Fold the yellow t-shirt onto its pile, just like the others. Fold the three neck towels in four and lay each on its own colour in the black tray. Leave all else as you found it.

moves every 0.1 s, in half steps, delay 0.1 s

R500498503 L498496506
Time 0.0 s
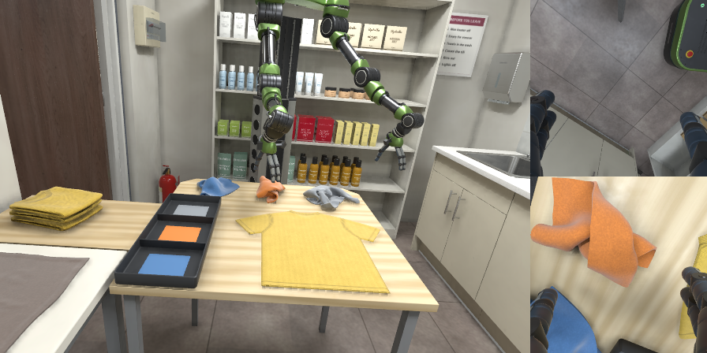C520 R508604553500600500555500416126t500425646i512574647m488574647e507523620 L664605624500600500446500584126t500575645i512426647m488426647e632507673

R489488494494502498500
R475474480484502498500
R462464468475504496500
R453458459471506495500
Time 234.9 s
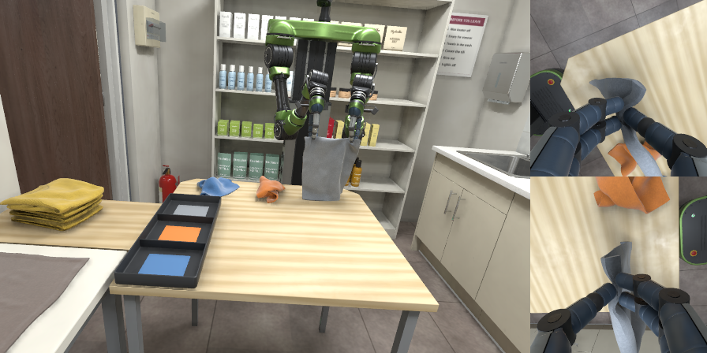C520 R554564562500599483507517598000t500489646i512506647m488506647e533576642 L594564562500599483453485413000t500514644i512497646m488498646e617576643

hold
hold
hold
hold
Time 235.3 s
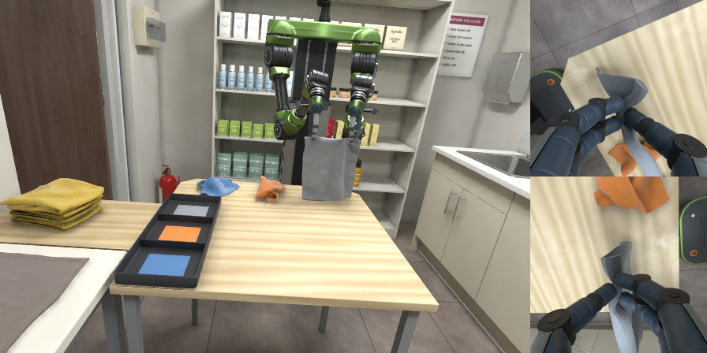C520 R554564562500599483507517598000t500489646i512506647m488506647e533576642 L594565562500599483453485413000t500514644i512497646m488498646e617576643

hold
hold
hold
hold
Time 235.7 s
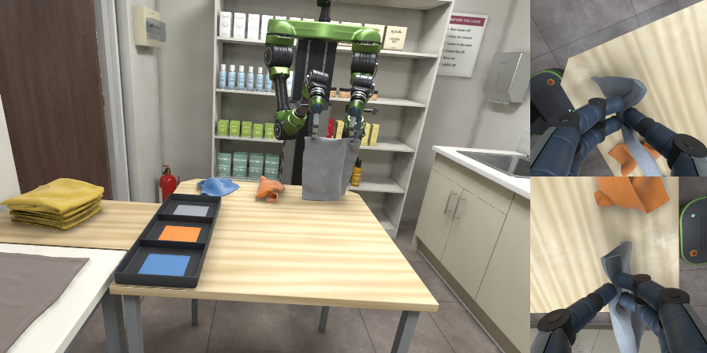C520 R554564562500599483507517598000t500489646i512506647m488506647e533576642 L594565562500599483453485413000t500514644i512497646m488498646e617576643

hold
hold
hold
hold
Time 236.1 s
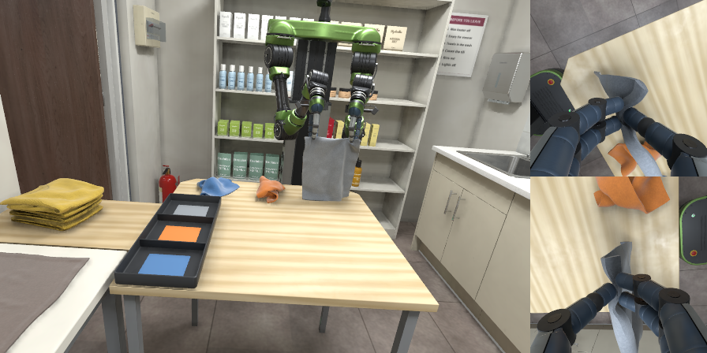C520 R554564562500599483507517598000t500489646i512506647m488506647e533576642 L594565562500599483453485413000t500514644i512497646m488498646e617576643

hold
hold
hold
hold
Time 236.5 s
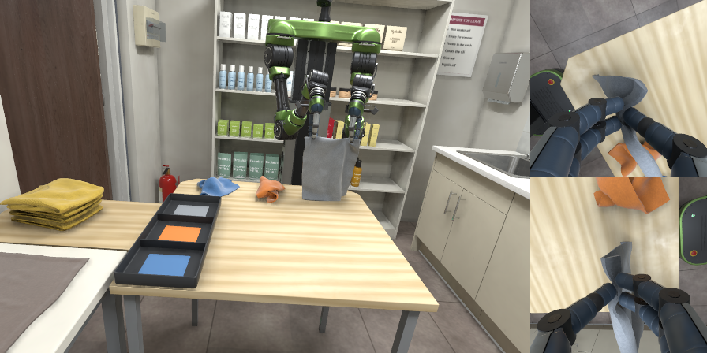C520 R554564562500599483507517598000t500489646i512506647m488506647e533576642 L594565562500599483453485413000t500514644i512497646m488498646e617576643

hold
hold
hold
hold
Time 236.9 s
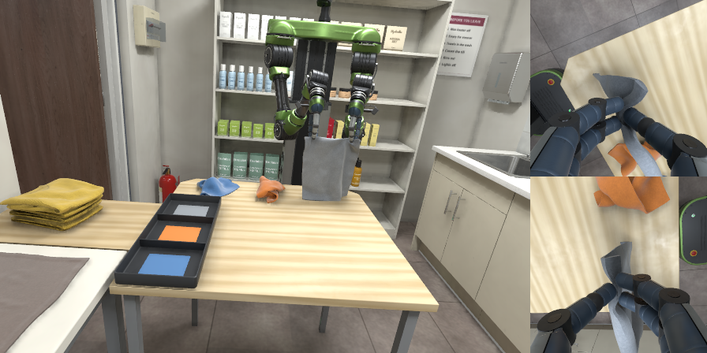C520 R554564562500599483507517598000t500489646i512506647m488506647e533576642 L594565562500599483453485413000t500514644i512497646m488498646e617576643

hold
R509490512499506502500 L507492498
R518484519499512502500 L516484492500498503500
R528478526499518502500 L523478490499498504500
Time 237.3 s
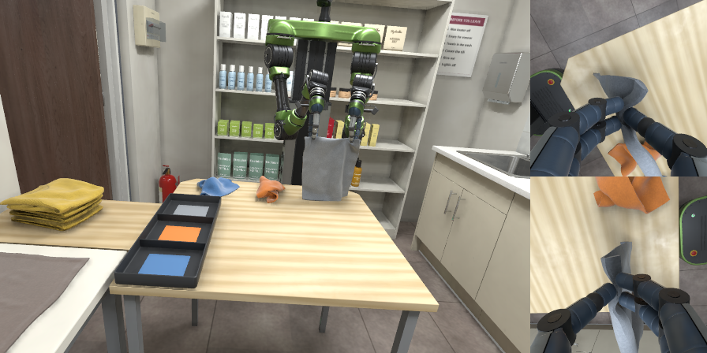C520 R554564563500599483507517598000t500489646i512506647m488506647e533576642 L594564562500599483453485413000t500514644i512497646m488498646e617576643

R531476529500520503500 L527474491501498506500
R532474530500522503500 L527474491501498506500
R534474531500522503500 L527472488501496506500
R535474530502522501500 L524474488501496506500
